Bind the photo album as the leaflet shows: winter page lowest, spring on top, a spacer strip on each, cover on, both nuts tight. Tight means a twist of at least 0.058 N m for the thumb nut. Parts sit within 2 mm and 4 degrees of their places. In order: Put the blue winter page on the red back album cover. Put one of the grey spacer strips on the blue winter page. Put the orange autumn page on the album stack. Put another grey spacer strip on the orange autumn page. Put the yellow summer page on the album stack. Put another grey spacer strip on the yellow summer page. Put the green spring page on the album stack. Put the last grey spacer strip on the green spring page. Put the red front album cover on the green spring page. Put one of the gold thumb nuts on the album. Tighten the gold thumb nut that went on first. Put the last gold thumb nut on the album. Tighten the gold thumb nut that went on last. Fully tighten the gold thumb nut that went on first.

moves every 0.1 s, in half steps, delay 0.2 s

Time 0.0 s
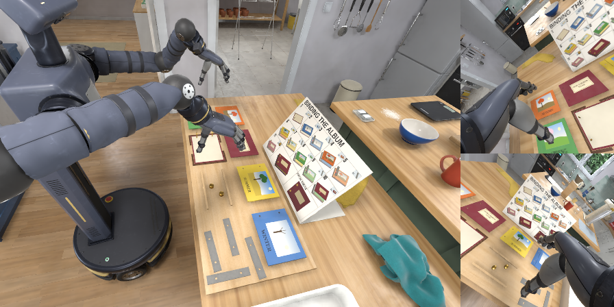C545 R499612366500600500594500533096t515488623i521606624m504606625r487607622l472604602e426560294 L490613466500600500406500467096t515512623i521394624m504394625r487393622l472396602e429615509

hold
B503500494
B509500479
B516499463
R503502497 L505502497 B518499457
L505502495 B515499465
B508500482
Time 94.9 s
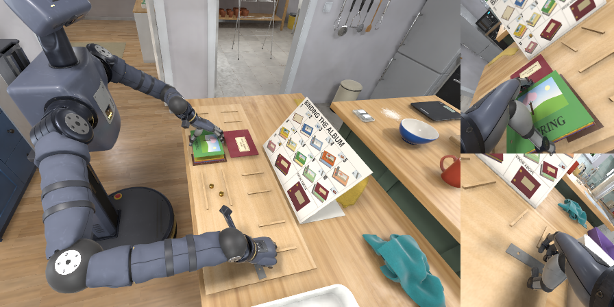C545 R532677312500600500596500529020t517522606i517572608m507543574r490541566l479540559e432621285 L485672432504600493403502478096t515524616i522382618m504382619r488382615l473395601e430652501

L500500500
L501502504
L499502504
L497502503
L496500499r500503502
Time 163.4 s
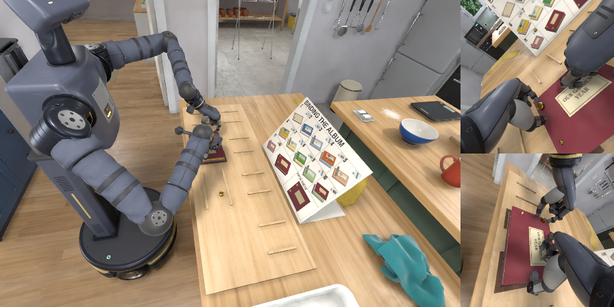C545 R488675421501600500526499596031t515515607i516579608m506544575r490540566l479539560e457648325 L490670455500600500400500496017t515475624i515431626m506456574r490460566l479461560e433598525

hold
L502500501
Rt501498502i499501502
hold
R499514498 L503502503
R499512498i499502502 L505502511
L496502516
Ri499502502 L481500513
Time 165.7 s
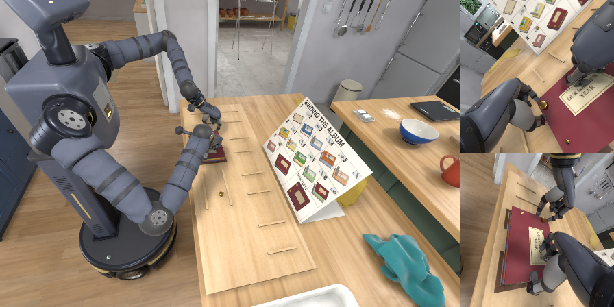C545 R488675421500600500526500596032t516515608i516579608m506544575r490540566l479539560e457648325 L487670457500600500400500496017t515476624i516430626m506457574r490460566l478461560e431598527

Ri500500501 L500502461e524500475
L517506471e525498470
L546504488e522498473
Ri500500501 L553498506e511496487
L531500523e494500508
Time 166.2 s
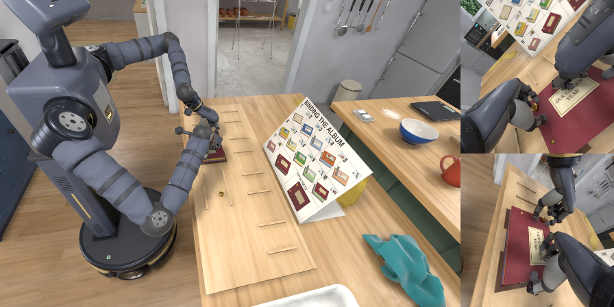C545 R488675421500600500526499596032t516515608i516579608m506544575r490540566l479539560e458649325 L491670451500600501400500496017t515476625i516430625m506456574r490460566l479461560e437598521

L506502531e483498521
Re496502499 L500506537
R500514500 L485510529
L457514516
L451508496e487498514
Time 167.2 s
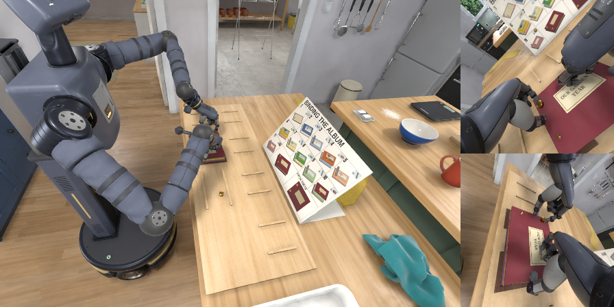C545 R488675421501600500526500596032t516515608i516579608m506544575r491540566l479539560e457648325 L487669453501600500400501495018t515476625i515429626m507456574r490460566l478461560e433597525

Rt500499501 L554500508
L531500523
L508500531e484490519
Re498504499 L502500539e478492525
Rt500498502 L494502533t492497499e479498522
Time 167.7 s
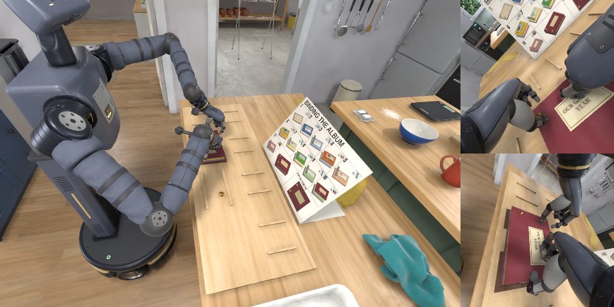C545 R488675421500600501526499596031t516515607i516579608m506544575r491540566l479539560e457648325 L494670453500600500400500496020t520478625i516430626m507456574r490460566l478461560e436598522

L482506511t492496499e489504511
R500512500 L481508491t497498500e500504500
Rt501499501 L489504482t501500500e507502494
R499512498 L494500485e508500492
hold
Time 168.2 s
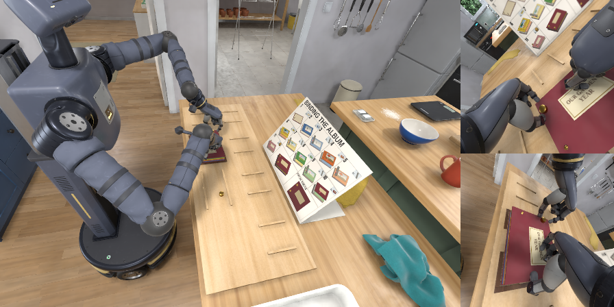C545 R488675421500600500526500596032t515514608i516579609m506544575r490540566l479539560e458649326 L491670455500600500400500496017t514475624i515430625m506456574r490460566l479461560e434598525

hold
hold
R499514498 L502500499
hold
R499512498
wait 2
Rt501500502i500500502 L502502501
hold
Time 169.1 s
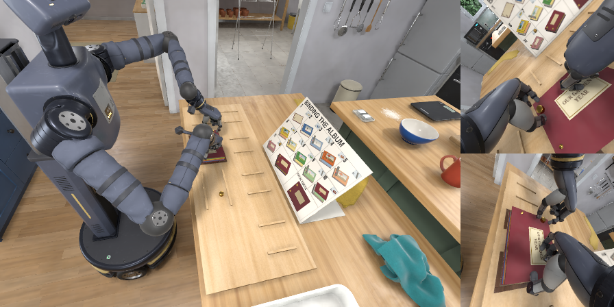C545 R488675421501600500526499596032t516514608i516579609m506544575r491540566l479539560e457648325 L491670454500600500400500496017t515476624i515430625m506456574r490460566l478461560e434598524

hold
L502502499
hold
L502502501
L499502511
L493502520
Ri499501501 L478502518
R498512499 L468500511
L475502490
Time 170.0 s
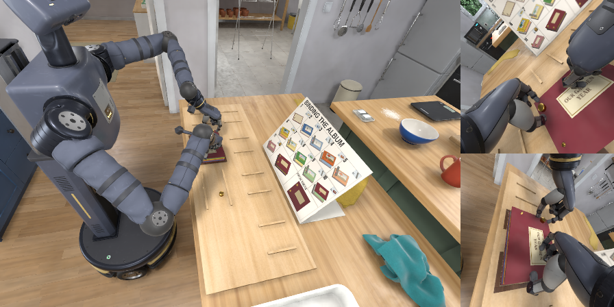C545 R488675421501600501526499596032t516514608i516579609m506544575r491540566l479539560e458648325 L490670457500600500400500496017t515476624i515430625m506456574r490460566l478461560e431598527

L491502473
L500502463e525496477
R499512498t500500501 L506500461
L536500474i501507499
L564498493i500506499
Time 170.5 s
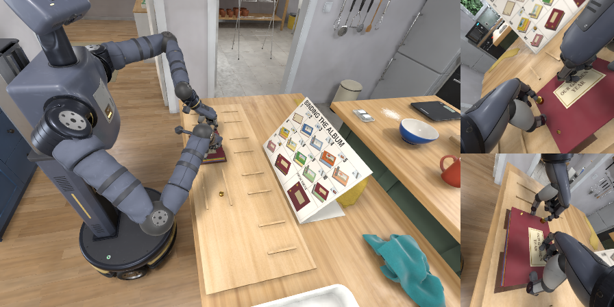C545 R488675421500600500526500596033t516514609i515579609m506544575r491540566l479539560e457648325 L486671454500600500400500495020t515476624i514425626m507456574r490460566l478461560e433598526

Rt500500501i500499500 L554498515i499502499
Rt500499500 L522500529
R499514498t500500501 L504500536i499500500
R499512498t500499500i500499500 L496502538t494496500e478492525
L467504525t493495500e474492528
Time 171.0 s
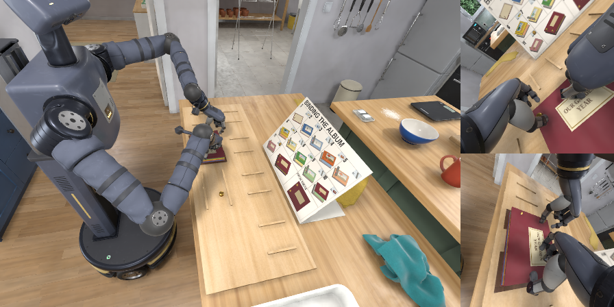C545 R488675421500600500526499596032t516515608i515580609m506544575r490540566l479539560e457648325 L495670454500600500400500496020t521479625i516431625m507456574r490460566l478461560e435598524

R499512498 L439502504t495493499e476502525
R499512498t500500501 L448502483t499498499e493506506
Ri500499501 L482500472t501500500e513500488
R499512498 L498502463t502501500e526502472
L508502459i501506499e526500474
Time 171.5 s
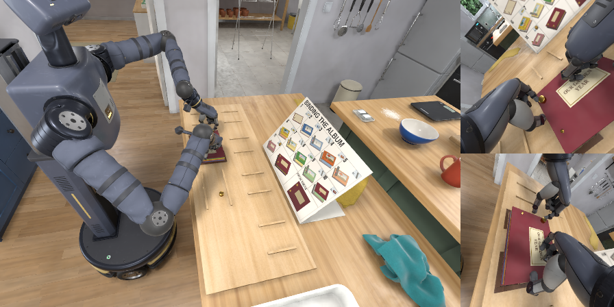C545 R488675421501600500526500596032t516514608i516579608m506544575r490540566l479539560e458649325 L485670457501600501400501495018t513474624i514426626m506456574r490460566l479461560e432598527

L536504474i502510499e524500475
Ri500501501 L567500496
L552502517i500501500
L519504526i499499500
L505500534
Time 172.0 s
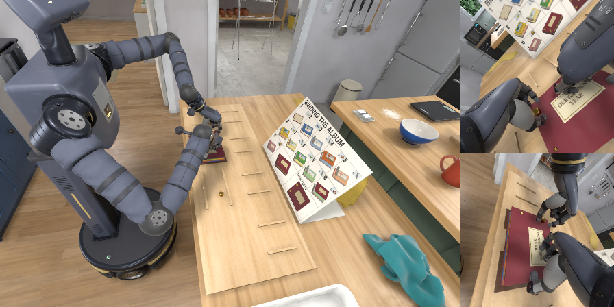C545 R488675421500600500526500596031t516515608i516579609m506544575r491540566l479539560e457648325 L494670451500600500400500496017t516476624i516432625m507457574r490460566l478461560e437598521

L500500537t494497499
L487500520t492496499
Rt500498502 L475500498t493492499
Rt500498502 L477500483t498496500
L485500483t501499500
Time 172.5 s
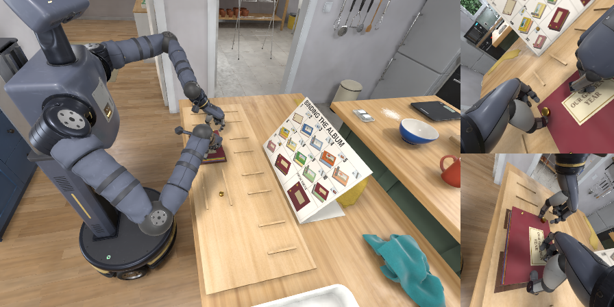C545 R488675421501600500527500596031t516515608i516579608m506544575r490540566l479539560e457648325 L493670457500600500400500496018t514477624i515431625m506456574r490460566l479461560e433599525

L495500489t502501500
Ri500500501
Rt500497502 L502502499
hold
Ri500501502
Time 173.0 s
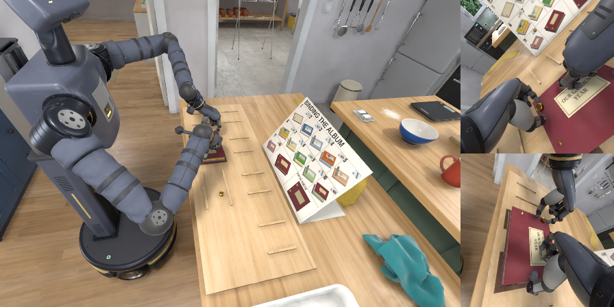C545 R488675421500600500527500596031t516515608i516579609m506544575r490540566l479539560e457648325 L490670454500600500400500496017t515476624i515431625m506456574r490460566l479461560e434599525

hold
Lt500497500i500503500
L504502501t500496500i500504500
L505502503
L503502503t500496500i500504500
Lt500497500i500504500
Lt500497500i500504500
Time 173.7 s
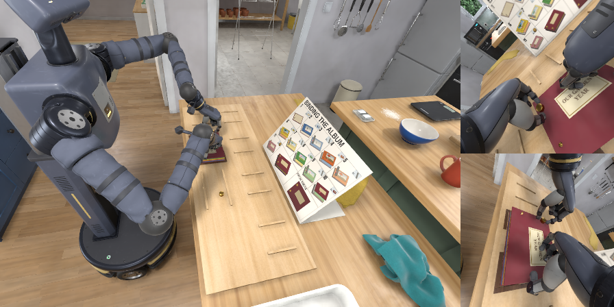C545 R488675421501600500526499596032t516515608i516579609m506544575r490540566l479539560e457648325 L490671455500600500400500496011t515472624i515435625m506456574r490460566l479461560e434599525

R499512496t500497502i500502501 Lt500497500i500504500
Lt500497500i500503500
Ri499502501 L502502499500502500500t500497500i500500499
L502502501500516500500t500499500i500504499
L502502501500530500500t501493498i502510497m500500498r500500498l500500499
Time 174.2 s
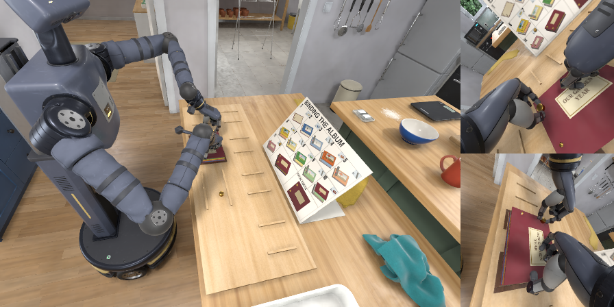C545 R488675421500600500526500596031t516515608i516579609m506544575r490540566l479539560e457647325 L490671455500600500400500496006t515468624i515437626m506456574r490460566l479461560e434599525

Rt500496502 L502500501500536500500t501487495i503516495m500500497r500500497l501500497
L500500500500538500500t501484494i503517494m500500497
Rt500495502 L500500500498538501500m500500497r500500497
L500500500499538502500m500500497r500500497l500500498e488484509
Ri500503501 L502500499501538502500m500500497l500500498
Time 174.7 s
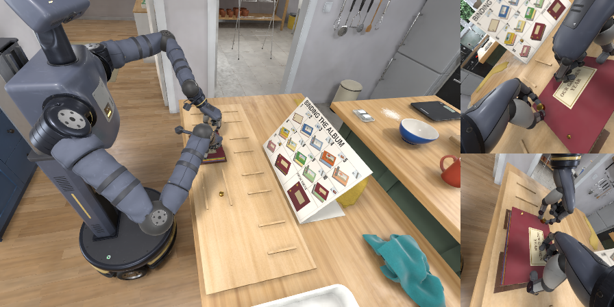C545 R488675421500600500526500596031t516515608i516579609m506544575r490540566l479539560e457647325 L490671455500600500404500527003t517466623i516439625m506456571r490460563l479461557e429598529

Rt500495501 L499502498500538500500t498486496m500500497r500500497l500500498
L499502498500538500500m500500497r500500497l500499498e495478503
L499500498500536500500
L501500498500522500500t496487495i503517494m500500497r500499497l500499498
Ri499502500
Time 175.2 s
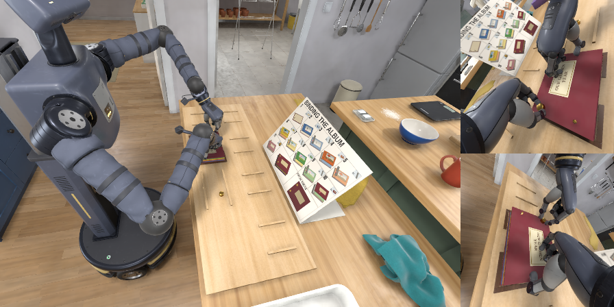C545 R488675421500600500526500596033t516514608i516579609m506544575r490540566l479539560e457648325 L490671455500600500417500556003t518466624i515439625m507456567r490460559l479460554e428594530

hold
Rt500497501 Lt496486495m500499498r499499499l500499498
Ri499502501 Lt497489497i502513496l500499499
L501498502500498500500t499496499i501504499m500499500r500499500l501500500
Ri499501501 L501498502500488500500t500501500i500499500m500501501r501501501l500501501
L500500500501460502500t500502500i500498500m500501501e499532504
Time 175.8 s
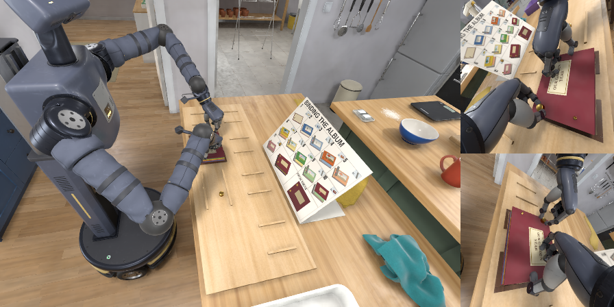C545 R488675421500600500526500596033t515514608i515580609m506544575r490540566l479539560e457648326 L490671455500600500420500560004t518467624i515439625m507455563r490458557l478459551e428592530

L500500500501432502500t500504500i500498500m500501501
Rt500498501 L502500501500416500500t500504500i500497500
L502500501499414498500t499506500i500495499m500500502r500501502l501501502
Ri499501501 L502500499499442498500t498505500m500502504r499499505l501501505
Lt497504500m500500507r499499505
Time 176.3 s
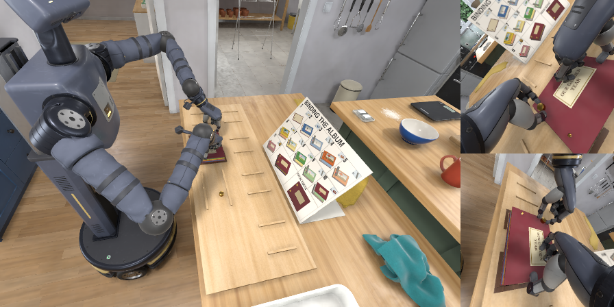C545 R488675421500600500526500596033t515514608i515580609m506544575r490540566l479539560e457647325 L490670455500600499400500506011t518471624i515434625m507456565r491460558l478460553e431601527

Li500499500r499500504
Rt501499501i500500501 Lm499499505r500501503l500500502
R499512498 Lt499497501m499500504r500501503l500500503
L501502498i500503501
L499504498t500496500
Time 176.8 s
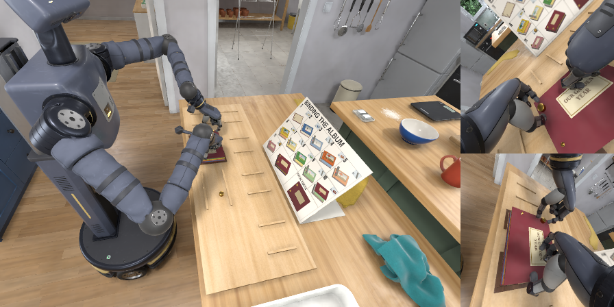C545 R488675421500600500526500596033t515514608i515580609m506544575r490540566l479539560e457647325 L490670455500600500400500496016t515475624i515431625m506457572r490460564l479461558e432602526

Ri500500501 Lt500494500i500504500
Li500506500
Ri500499501 Lt500496500i500506500
Lt500495500i500505500
Rt501500501 Lt500495500i500504500
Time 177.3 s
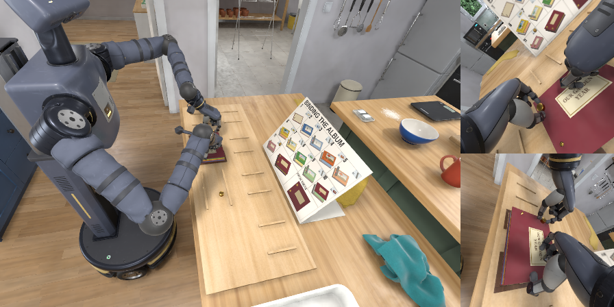C545 R488675421501600500526499596033t515514608i516580609m506544575r490540566l479539560e457647325 L490670455500600500400500496007t515468625i516436626m506457574r490460566l479461560e433602526

Lt500498499i500505499
L502502499500512500500t501492497i502511497m500500498r500499499l500500498
L502502499500528500500t502486495i503517494m500500497r500500497
L500502500500536500500t502483494i503519493l501500497e485486514
L500502500500538500500t501486495i502515494m500500497r500500497
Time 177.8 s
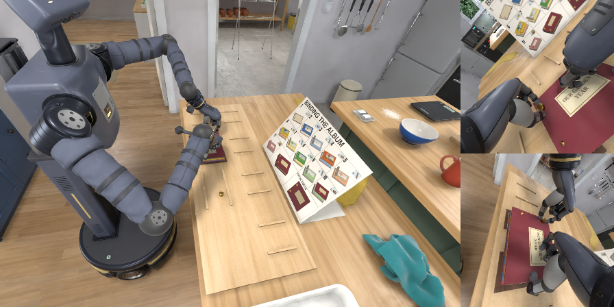C545 R488675421500600500526499596033t515514608i516580609m506544575r490540566l479539560e457647325 L490670455500600500400500506004t515467624i516439626m506457573r490460565l478461558e431601527

L501500498501538502500t500485495i502516494m500500497r500500497l501499497
Ri499499501 L500502500501538502500t500484495i503517494m500500497
L499502498500538500500m500500497r500500497l500500498
L499502498500538500500m500500497r500500497l500500498
L499502498499538502500t498485495m500500497l500500498
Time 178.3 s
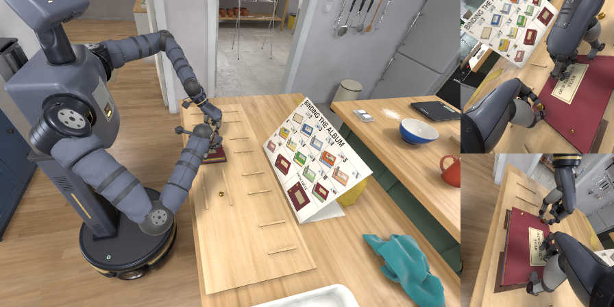C545 R488675421500600500526499596033t516514608i515580609m506544575r490540566l479539560e457647325 L490671455500600501408500540003t517466624i515439626m506456569r490460561l479460555e428598530

Ri499498501 L501502496499536502500
L501500498500524500500m500500497r500499498l500499498e501484498
hold
hold
Ri500498501 L500500500500498500500t497488496i502514495m500499499r500499499
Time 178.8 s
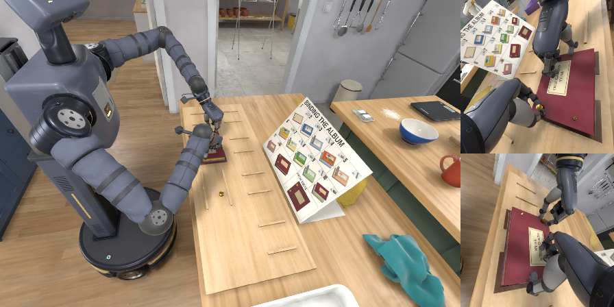C545 R488675421500600501526499596033t516514608i515579609m506544575r490540566l479539560e457647325 L490671454500600500421500561003t518466624i515439626m506456565r490459557l478459552e427594531

L501500502500488500500t499495499i501506499m500499500r499500500
L501500502501458502500t500501500i500499500m500500501r500500501l500500501e497536505
L501500502501428502500t500502500i500498500
L501500502500412500500t501503500i500498500
L502500501501416498500t501505500i500497499
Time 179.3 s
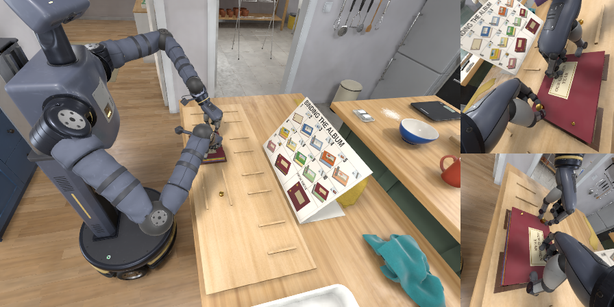C545 R488675421501600501526499596033t516514608i515579609m506544575r490540566l479539560e457648325 L490670455499600500407499536006t518467624i515436626m506456565r490459557l478459552e428600531

L502500499501446498500t499508500i500494499m500500502r500500502l501501502
Lt498507500m500500504r500500504l501502503
Lt497504500i499497500r500501503l500501502
Ll500500502
Ri500499500 Lt499494500i500503500m500500506r500500505l500500505
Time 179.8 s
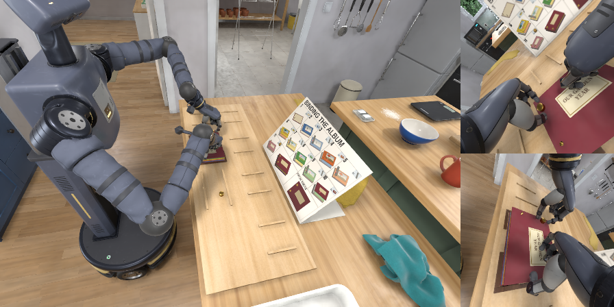C545 R488675421501600501526499596033t516514608i515579609m506544575r490540566l479539560e457648325 L490670455500600500400500496017t517475624i515430625m506456568r490459561l479460555e432604526

Rt500500501 L504502499t499494500i500505500
L504504501i500505500
Lt500496500i500505500
Lt500496500i500505500
Lt500496500i501505500
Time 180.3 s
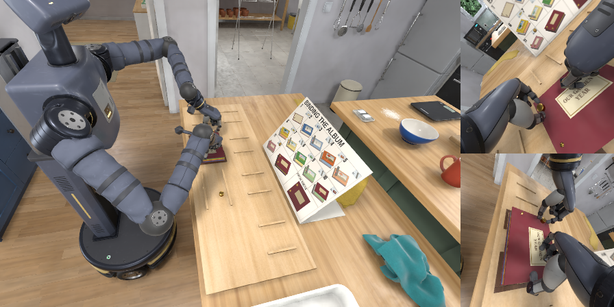C545 R488675421500600500526500596032t516514608i516579609m506544575r490540566l479539560e457648325 L490671455500600500400500496009t515470624i515434625m506456574r490460566l479461560e432604526

Lt500495500i501505500
L502502499t500498499i500502499
L502502499500502500500t501492497i501508497m500500499r500500499l500500499
L502502499500514500500t501486495i502513495m500500497r500500497l500500497
L502502499500528500500t502482494i503517494l501500497e487486514
L502502499500536500500m500500497r500500497
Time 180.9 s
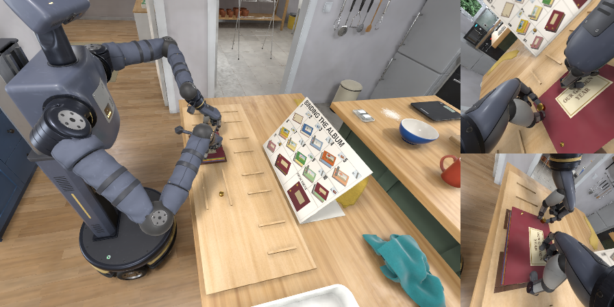C545 R488675421500600500526500596032t516514608i516579609m506544575r490540566l479539560e457648325 L490671455500600500400500497005t515468625i515438625m506456574r490459566l479460560e432604526

L501500498500538500500m500500497r499500497l501499498
L501500498500538500500m500500497l500500498
L502502499498538501500t500483494m500500497r500500497l500500498
L502502499499538502500t499489497i502511497m500500497r500499497l500500498
L501502498500538500500t498493498i501506498m500500497l500499498
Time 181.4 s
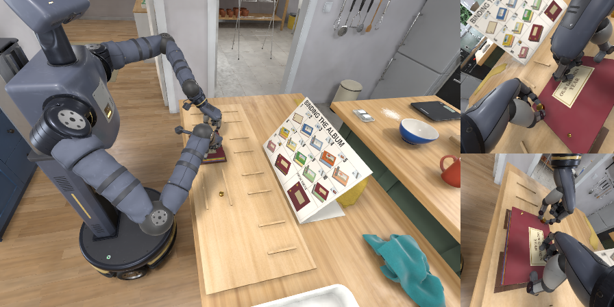C545 R488675421500600500526500596032t516514608i516579609m506544575r490540566l479539560e457648325 L490671455500600501404500527004t517466624i516439625m506456569r490459561l479460556e429601530

Ri500499501 L499502498500538500500m500500497r500499497l500499498
L500502500500536500500m500500497r500499498l500499498e498482501
L502502501500522500500t498493498i501507498l500499498
L502500499500508500500r500499499
Lt497492498i501508498
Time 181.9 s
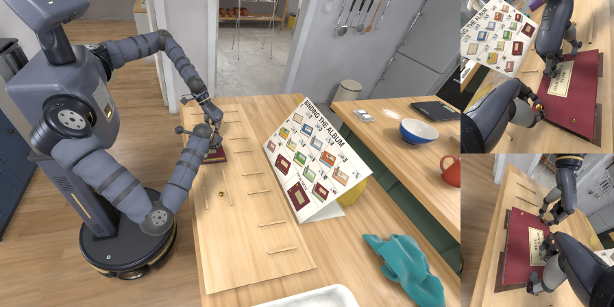C545 R488675421500600500526500596032t516514608i516579609m506544575r490540566l479539560e457647325 L490671454500600500420500560004t517466624i516439625m507456565r490458557l478459552e427597531

Lt497490497i501510497m500499499
L502502501t498492498i501508498
L504500501500496500500t499497499i500503499m499500500
L505500503500488500500t500501500i500499500m500501501
Re498502499 L502500501501460502500t500502500i500497500e500532500
L502500501501428502500t500503500i500496500
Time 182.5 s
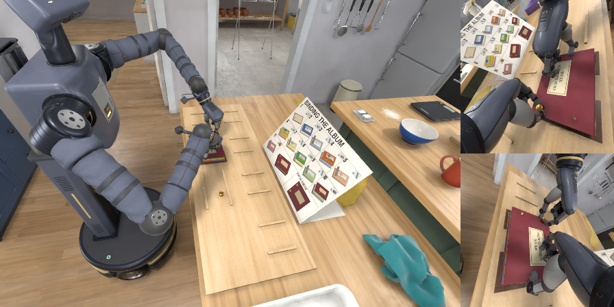C545 R488675421501600500526500596032t516514608i516579609m506544575r490540566l479539560e457647325 L490671454500600500419500559005t518467625i515439625m506455563r490458556l478458551e427597531

L502500501500412500500t500504500i500495500
L502500499499416498500t499507500i500494500m500501503r500500503l501502502
L501500498499446498500t498505500i499496500m500501507r500501504l500501503
Li500498500m500501507r500503505l501502506
Lm500500506r500502506
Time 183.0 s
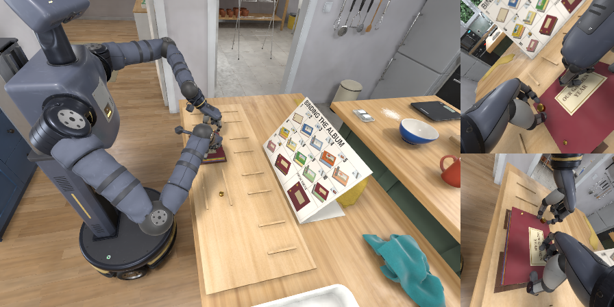C545 R488675421500600500526500596032t516514608i516579609m506544575r490540566l479539560e457647325 L491670455500600499400500497015t517474625i515431625m507457567r490458559l478460553e431606527

L500502500502500499500t499501500m500499503l500500503
L500502500m500500502r500499503l500500502
Lm500500502r500500502l500500502
hold
hold
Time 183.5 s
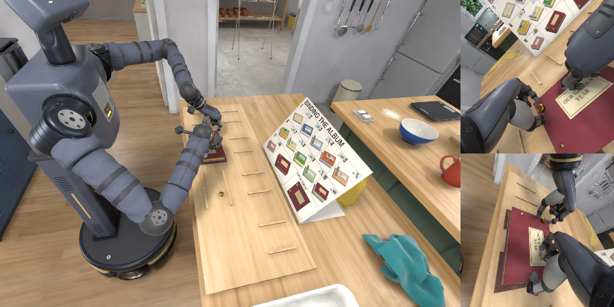C545 R488675421500600500526500596032t516514608i516579609m506544575r490540566l479539560e457647325 L491670455501600500400501496017t515475625i515431625m507457573r490460565l478460558e432606526

L501502502501500502500t500494500i500504500
L501504502
hold
Lt500495500i500504500
Lt500495500i500504500
Ri500500501 Lt500495500i500504500
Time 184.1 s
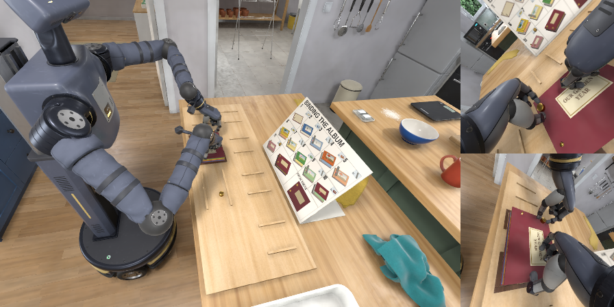C545 R488675421501600500526500596032t516514608i516579609m506544575r490540566l479539560e457647325 L490671455500600500400500496009t515470625i516435625m507457574r490460566l479461559e432606526

Lt500494499i500504500
Lt500493499i499500500
Lt500495498i500504499
Lt501489497i502510497m500500498r500499498l500500498
L502502501t502483494i503517494m500500497r500500497
Lt502482494i503517494m500500497l501500497
L502500499500502500500t501484495i502514495m500500497r500500497
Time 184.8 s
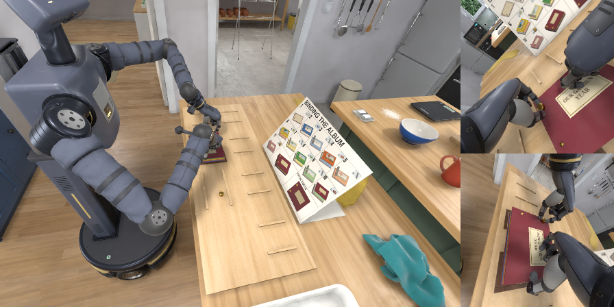C545 R488675421501600500526500596032t516514608i516579609m506544575r490540566l479539560e457647325 L490671455500600500400500496003t515466625i516438625m507457573r490460564l478461558e432606526

L502500499500516500500t500490497i501509497m500500497r500500497l501499498
L502500499500530500500t500492498i501507498m500500497l500500498e487486514
L502500499500536500500m500500497r500500497l500500498
L503500497500538500500m500500497l500500498
L503500497498538501500m500500497r499499498l500499498
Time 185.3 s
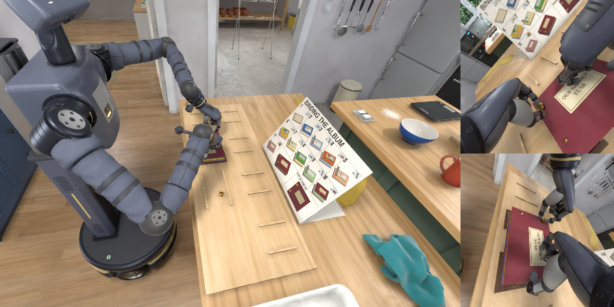C545 R488675421501600500526499596032t516514608i516579609m506544575r490540566l479539560e457648325 L490671455500600501401500514004t516466625i515438625m507457568r491460560l479460555e430604529

L501502498498538501500
L502502499500538500500m500499498r499499499l500499498
L501502502500538500500
L501502502500538500500t499491497i501509497m500499498r500499498e495480505
L502500499500536500500t498490497i501510497l500499499
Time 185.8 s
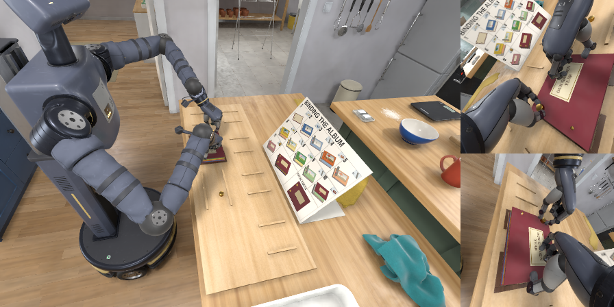C545 R488675421500600500526499596032t516514608i516579609m506544575r490540566l479539560e457648325 L490671455500600500412499547004t517466625i515438625m507456565r490459558l478459552e426602532

L502500499500522500500t498489496i502512496r500499499
Lt498490497i502510497r500499499
Lt498489496i502512496r500498499
Lt497487496i502513496
Lt498490497i502511497r500499500
L502500501t499497499i500504499r500501500
L503500503t500501500i500499500
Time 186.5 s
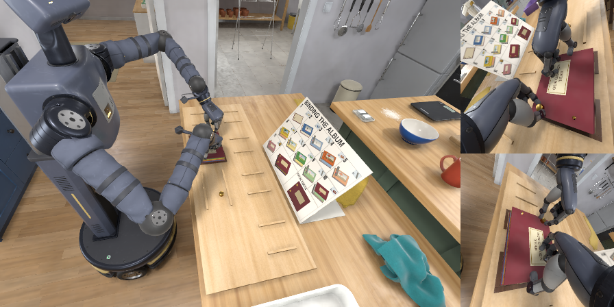C545 R488675421500600500526500596032t516514608i516579609m506544575r490540566l479539560e457648325 L490671455500600501421500561004t517466624i515438625m507455563r490457556l478458551e426599532

Lt500502500i500498500r500501500
L502500501t499503500i500497500
Ri500501500 Lt499504500i500496500
Lt499507500i500495500m500500502r500500503l501502502
Lt499506500i500497500m499501507r500501504l500501503
Ri500500501e496504499 L500502500498484501500t499504500i500499500m499502508r500502507l501502506e497518503
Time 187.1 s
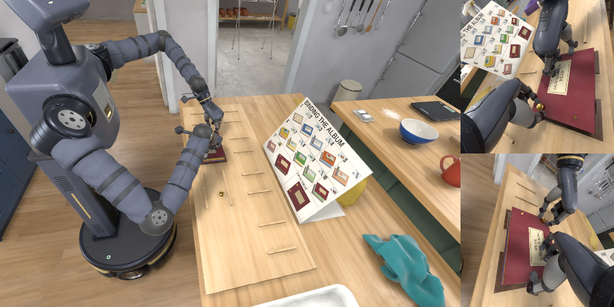C545 R488675421500600500526500596032t516514608i516579609m506544575r490540566l479539560e457648325 L490670455500600500421500561009t517469625i515435625m507455563r490458556l478458551e426599532

L500504500498452501500t499501500m499501507l500501503e498552499
L502502501500424500500t499500500m500500505r500501504l501502503e506564490
L502500501500410500500m500500502r500500502l500501503
Rt500499501 L502500499499418498500m500499502r500500502
L502500499501450498500r500500502
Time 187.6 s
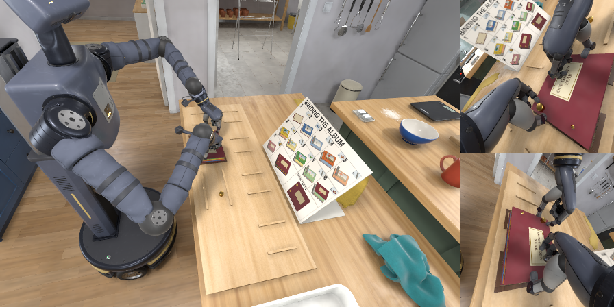C545 R488675421500600500527500596032t516515608i516579609m506544575r490540566l479539560e457648325 L490670455499600500403500526015t516475625i515431625m506457573r490460564l479461557e427610530

hold
L502502499
hold
Lt500498500i500501500
L500502500t500493499i500507499m500500499r500500499
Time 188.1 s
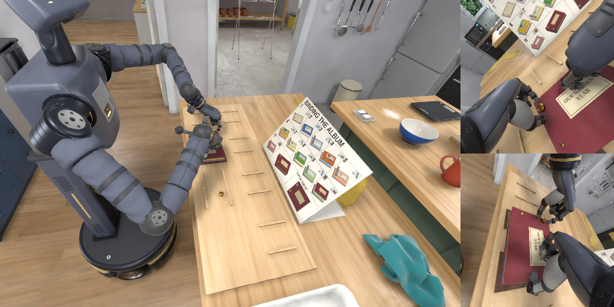C545 R488675421500600500526500596032t516514608i516579609m506544575r490540566l479539560e457648325 L490670455501600500400501496016t516475625i515431625m506456574r490460566l478461559e430612527

L499502498501500502500t500499500i500501500m500500501r500499500
Lt500492498i501507498m500500499r500500499
Lt500501500i500499500m500500501r500500501
hold
Li499496501
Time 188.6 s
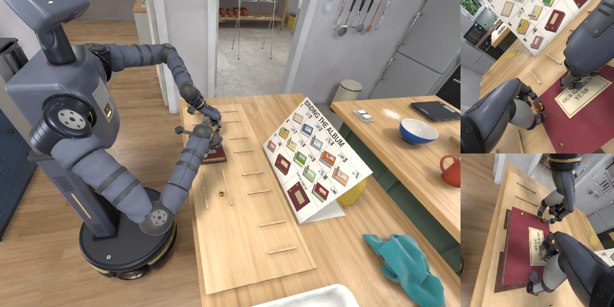C545 R488675421500600500526500596032t516515608i516579609m506544575r490540566l479539560e457648325 L490671455500600500400500496008t516469624i516436625m506457574r490460565l478461559e431612527

Lt500498500i500502500m500500499r500500499
Lt500496500i500503500m500499500r499500500
Li500504500m500499500
Lt500497500i500503500m500500501r500500501
Lt500501500i500504500
Lt500496499i500504499m500501500r501500500
Ri500500502 Lt500490497i501510497m500500497r500500497l501499498
